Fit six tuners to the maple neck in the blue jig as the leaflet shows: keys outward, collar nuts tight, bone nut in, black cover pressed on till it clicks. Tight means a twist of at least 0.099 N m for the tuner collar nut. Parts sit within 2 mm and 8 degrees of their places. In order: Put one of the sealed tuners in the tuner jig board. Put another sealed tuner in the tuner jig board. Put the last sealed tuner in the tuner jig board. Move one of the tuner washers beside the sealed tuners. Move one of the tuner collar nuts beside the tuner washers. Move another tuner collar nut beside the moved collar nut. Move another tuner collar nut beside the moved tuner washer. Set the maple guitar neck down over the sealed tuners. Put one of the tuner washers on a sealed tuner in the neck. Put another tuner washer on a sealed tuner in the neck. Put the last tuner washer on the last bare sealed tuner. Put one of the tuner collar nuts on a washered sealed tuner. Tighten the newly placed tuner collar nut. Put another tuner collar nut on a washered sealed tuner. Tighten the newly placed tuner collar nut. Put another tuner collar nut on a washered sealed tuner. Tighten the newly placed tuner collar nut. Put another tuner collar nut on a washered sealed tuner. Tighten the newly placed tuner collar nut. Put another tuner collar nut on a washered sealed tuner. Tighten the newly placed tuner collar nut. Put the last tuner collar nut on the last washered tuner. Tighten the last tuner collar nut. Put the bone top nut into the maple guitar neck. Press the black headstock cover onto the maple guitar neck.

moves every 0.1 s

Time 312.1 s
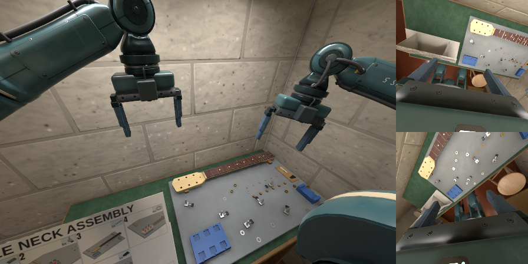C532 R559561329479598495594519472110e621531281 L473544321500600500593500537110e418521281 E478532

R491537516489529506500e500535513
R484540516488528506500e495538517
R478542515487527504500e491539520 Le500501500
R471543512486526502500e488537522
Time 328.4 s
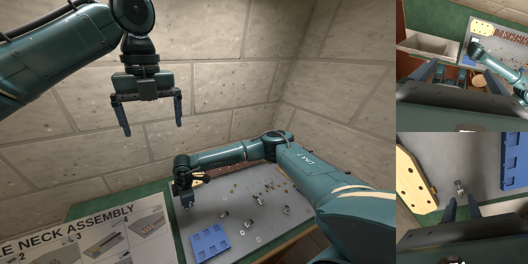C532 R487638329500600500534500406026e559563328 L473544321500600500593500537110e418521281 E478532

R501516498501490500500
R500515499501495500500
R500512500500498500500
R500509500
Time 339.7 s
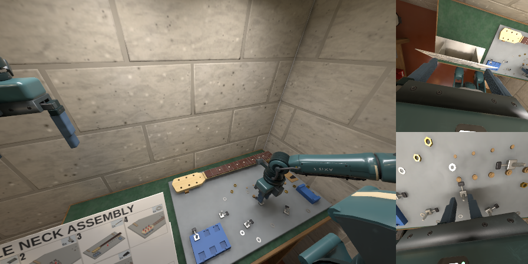C532 R571640333500600500591500542027e619547289 L421544300500600500593500537110e380512241 E478532

R502515501
R501516500
R500515500500499500500
R500512500
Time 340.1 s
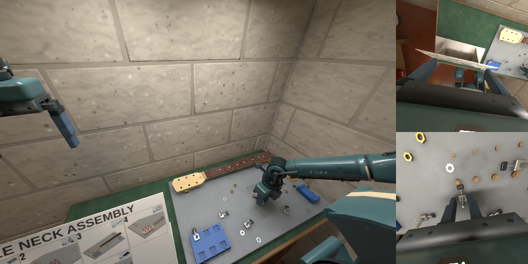C532 R572646333500600500591500542027e617548292 L421544300500600500593500537110e380512241 E478532

R501509500
hold
R500501500
hold
R499500500500500500482
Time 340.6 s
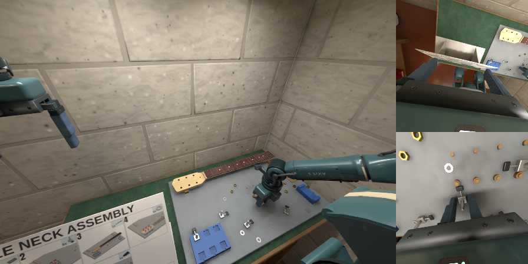C532 R572648333500600500591500542027e617549293 L421544300500600500593500537110e380512241 E478532

hold
R500500500
hold
hold
hold
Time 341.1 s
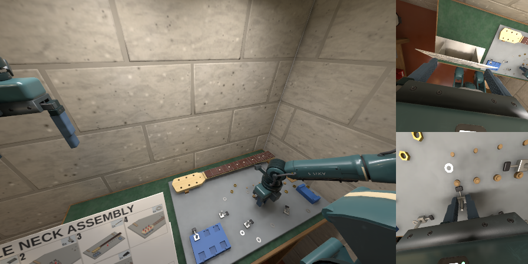C532 R572648333500600500591500543019e617549293 L421544300500600500593500537110e380512241 E478532

R500494500
R499486500
R494477498
R487472494500501500500
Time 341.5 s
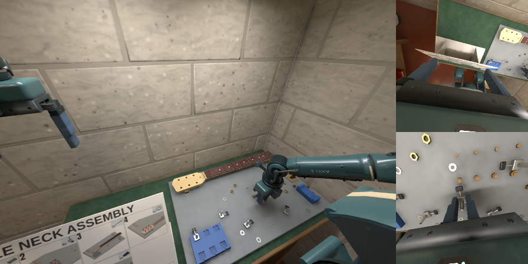C532 R570641333500600500591500542019e618548290 L420544300500600500593500537110e380512241 E478532

R474472487500502500500
R462476481500502500500
R454483477499502500500e487497522 Le500500500
R451489476499502500500
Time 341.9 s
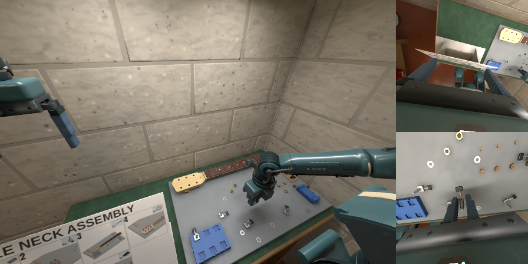C532 R554632325500600500592500539019e616547293 L421544300500600500593500537110e380512241 E478532

R450494476500502500500
R450499474499502500500
R451502475499503500500
R453505477e458507538
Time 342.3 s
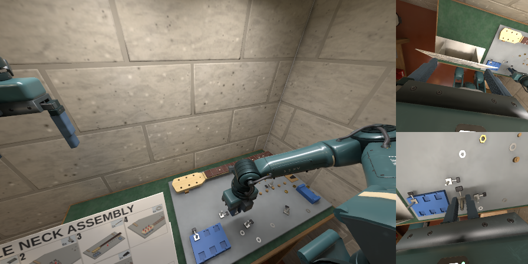C532 R533632315501600500593499536019e604548309 L420544300500600500593500537110e380512241 E478532

R457510479500502501500e456507534
R463513482500502501500e460510527
R473516487
R482517491
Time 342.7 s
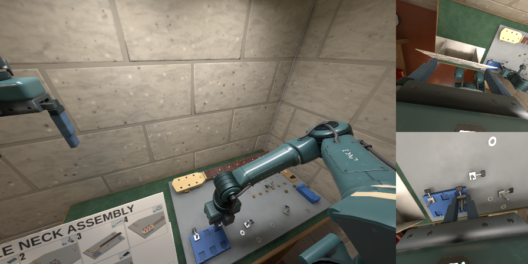C532 R519638309500600500594500534019e587552321 L421544300500600500593500537110e380512241 E478532

R491515495
R497511498
R499506500
hold
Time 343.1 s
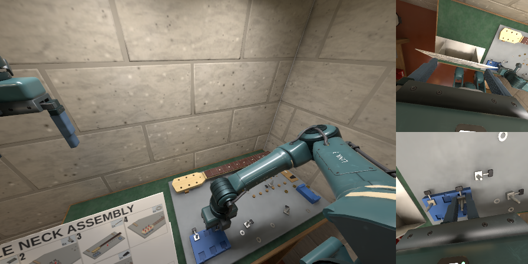C532 R517642308500600500594500534019e583555323 L421544300500600500593500537110e380512241 E478532

hold
hold
R500500501501500502500
R498502502502500506500
R498504502504500509500
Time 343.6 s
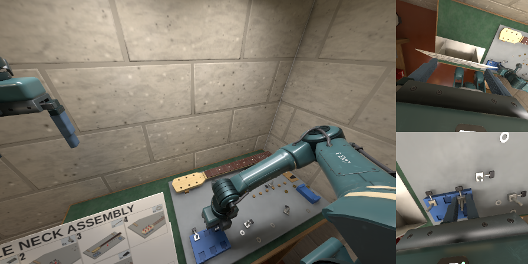C532 R517642309495600503594504534019e585556322 L421544300500600500593500537110e380512241 E478532

R499504501504501510500
R500502499503500508500
R501501499502500505500
R502501499500500501500
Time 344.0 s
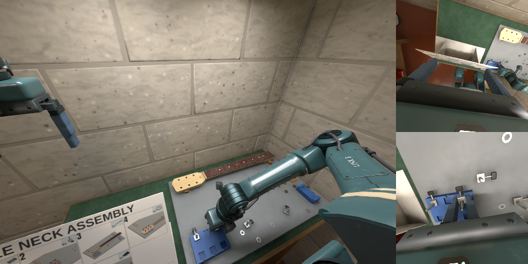C532 R517643309485599507593512534019e591557318 L420544300500600500593500537110e380512241 E478532

R503501499499500498500
R502501500498500496500
R501501500497500493500
R500502500496500491500
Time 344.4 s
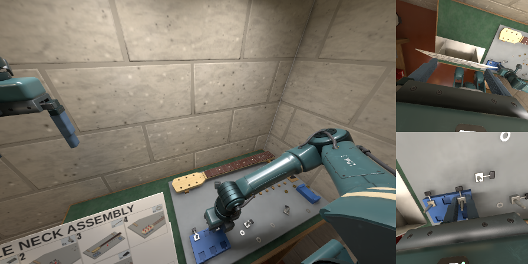C532 R517644309492600503594506534019e589557320 L420544300500600500593500537110e380512241 E478532

R500502500497500491500
R500503500498500493500
R499503501
R499503501
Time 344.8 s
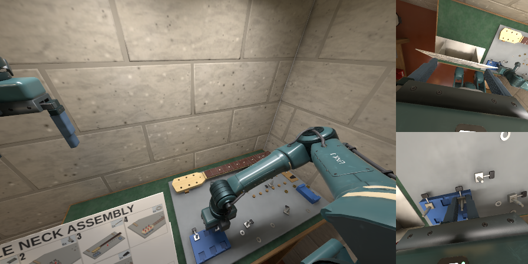C532 R517644309501600500594499534019e583557323 L421544300500600500593500537110e380512241 E478532

R499502501
hold
hold
R500500500500500500500
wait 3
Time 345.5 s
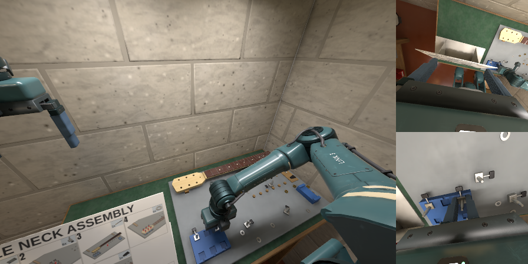C532 R517644308501600500594499534019e582557323 L421544300500600500593500537110e380512241 E478532

R500500500500500500515
R500500500500500500507
hold
hold
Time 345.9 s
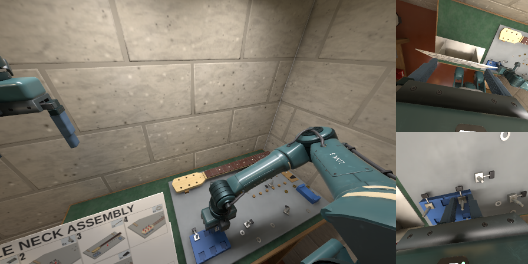C532 R517644309501600500594499534026e583557323 L421544300500600500593500537110e380512241 E478532

hold
hold
R499495501500500501500
R499488501
R500477501
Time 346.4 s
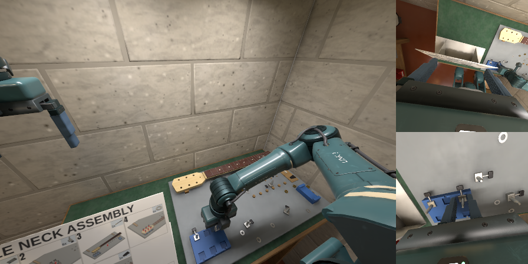C532 R517641309500600500594500534026e583556322 L421544300500600500593500537110e380512241 E478532

R504470501500501500508
R518471504500507500500
R535477507499514500500
R547485509499518500500
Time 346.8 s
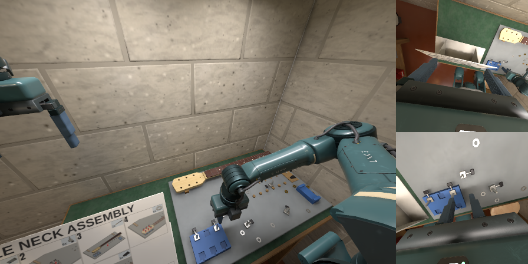C533 R529631309500600500598500522034e596551315 L422545298500600500593500538110e382513239 E478532

R551490510500519500500
R553495511500520500500
R552497511500520500500
R553499511500521499500
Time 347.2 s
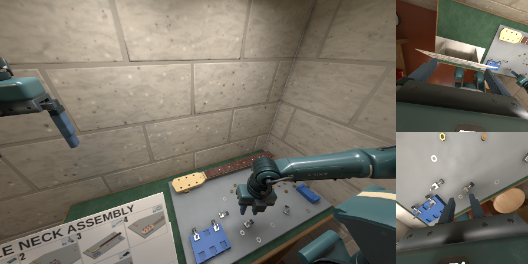C532 R549628315499600500600501493034e615547296 L421544300500600500593500537110e380512241 E478532

R553500512500521499500
R552502512500520499500
R553504512500520500500
R552506511500520500500e511501461
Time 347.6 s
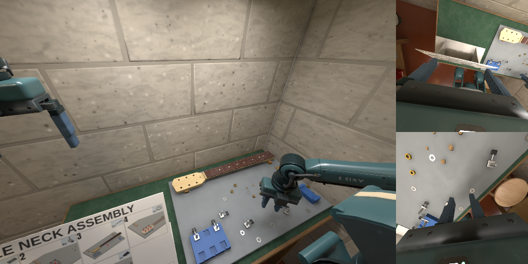C532 R572628319499600500593501464034e624546276 L420544300500600500593500537110e380512241 E478532

R550507511500519499500e508503467
R544509510500517499500 L500500500
R538511508500514500500
R530513506500511500500
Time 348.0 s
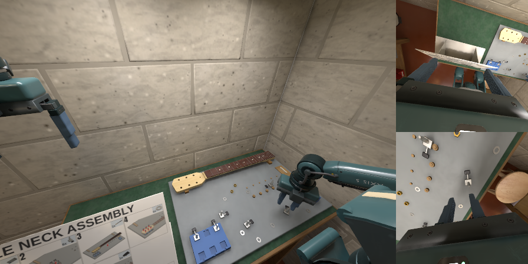C532 R590633322499600500582501443034e627547266 L420544300500600500593500537110e380512241 E478532

R522513504500508499500
R511512503500504499500
R504510501500502500500
hold
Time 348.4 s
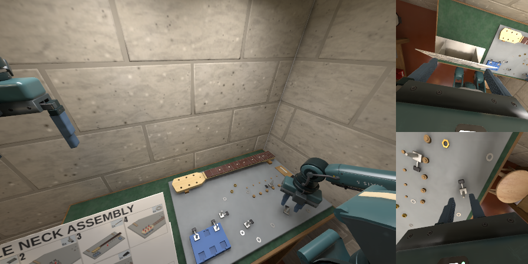C532 R594637323500600500579500438034e627546266 L420544300500600500593500537110e380512241 E478532

R500502500
hold
R500500500
R500500500500500500493
R501503500
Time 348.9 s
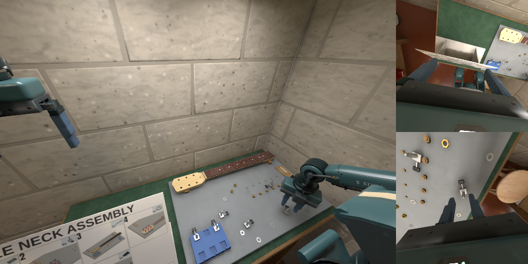C532 R594637323500600500579500438028e627546266 L420544300500600500593500537110e380512241 E478532

R501508500
R502513500
R502515500
R502516500
